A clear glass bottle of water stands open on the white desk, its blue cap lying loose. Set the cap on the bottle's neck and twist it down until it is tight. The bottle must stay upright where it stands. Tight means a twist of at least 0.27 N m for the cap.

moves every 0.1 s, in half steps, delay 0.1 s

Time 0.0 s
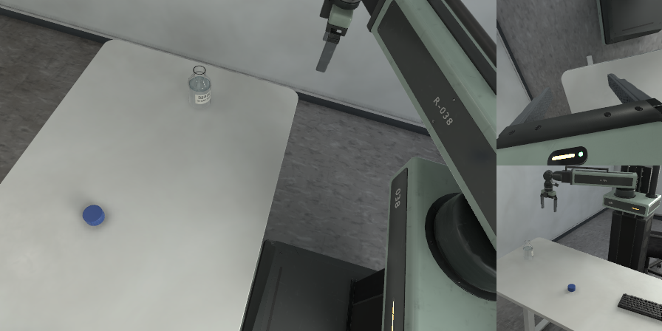C560 R567649426500600500474500403110e573582402

hold
R490500499500496500500
R476500499500488500500
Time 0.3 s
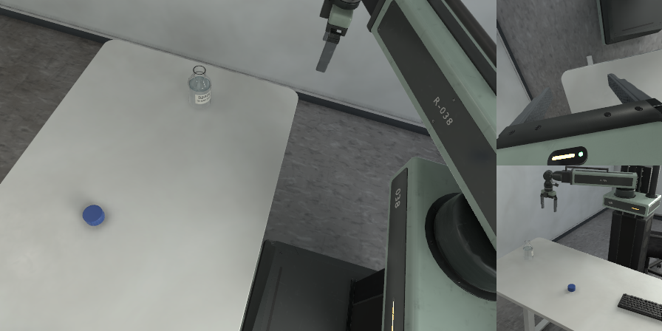C560 R566649426500600500475500403110e572582402

R452500497500476500500
R426500496500462500500
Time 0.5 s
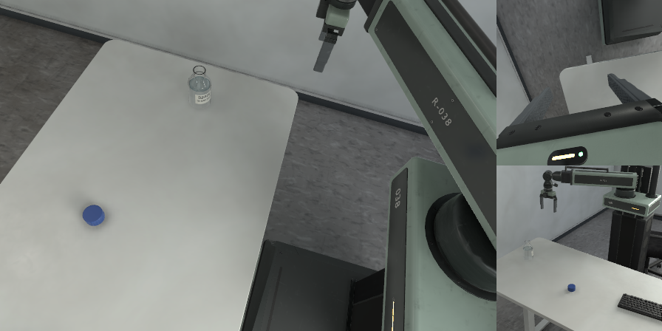C560 R563649426500600500480500402110e571582402

R404500493500452500500
R393500486500446500500
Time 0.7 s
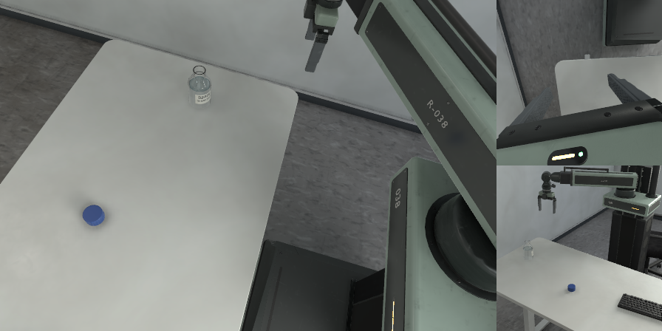C560 R552649425501600500501500400110e560582402

R385500480500442502500
R383500476500442502500
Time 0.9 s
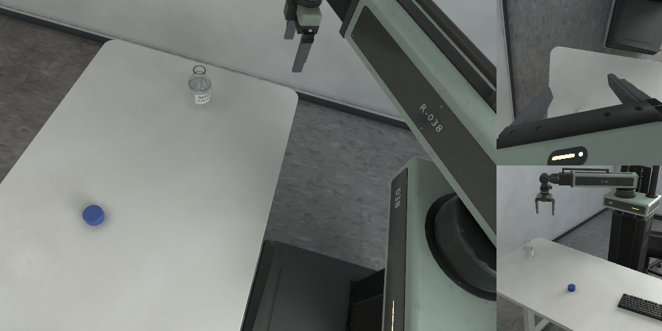C560 R542649424501600500517500401110e554582401

R383500470500442502500
R384500464500442502500
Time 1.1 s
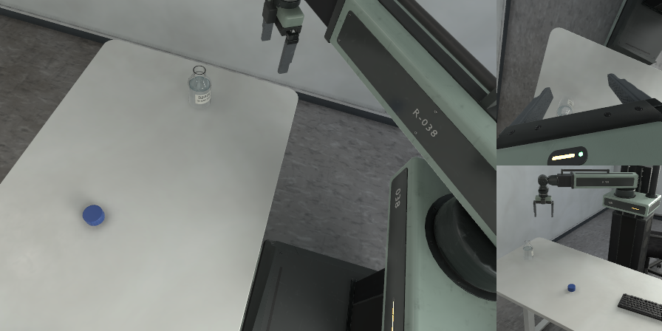C560 R527649420501600500543500410110e539582398

R384500458500442502500
R384500454500442502500
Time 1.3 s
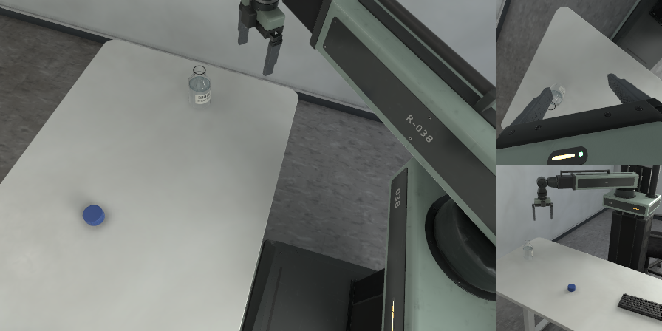C560 R517649416501600500557500418110e533582396

R387500448498442502500
R387500442498440502500
